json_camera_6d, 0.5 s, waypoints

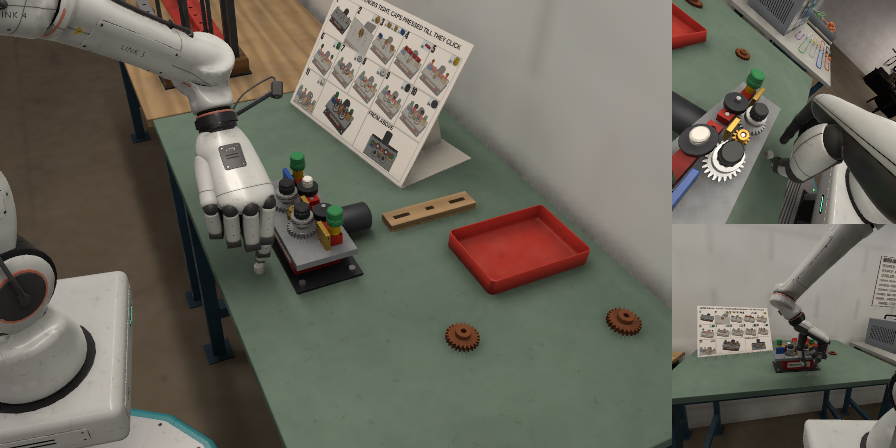R -132 31 1051, 0 77 63, 40 58 -71, 15, tips 21 41 177, 21 93 178, 9 62 105, -14 57 94, -30 56 84. Base. Camera 755, 0 -77 -64
{"arm": {"position": [-0.132, 0.031, 1.051], "rotation": [0.917, -0.249, 0.310, 0.398, 0.583, -0.708], "gripper": 0.015, "thumb": [0.021, 0.041, 0.177], "index": [0.021, 0.093, 0.178], "middle": [0.009, 0.062, 0.105], "ring": [-0.014, 0.057, 0.094], "little": [-0.030, 0.056, 0.084]}, "base": [0.000, 0.000, 0.000]}

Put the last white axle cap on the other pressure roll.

{"arm": {"position": [-0.131, 0.063, 1.076], "rotation": [0.917, -0.249, 0.311, 0.398, 0.583, -0.708], "gripper": 0.015, "thumb": [0.021, 0.041, 0.177], "index": [0.021, 0.091, 0.178], "middle": [0.009, 0.062, 0.105], "ring": [-0.014, 0.057, 0.094], "little": [-0.030, 0.056, 0.084]}, "base": [0.000, 0.000, 0.000]}
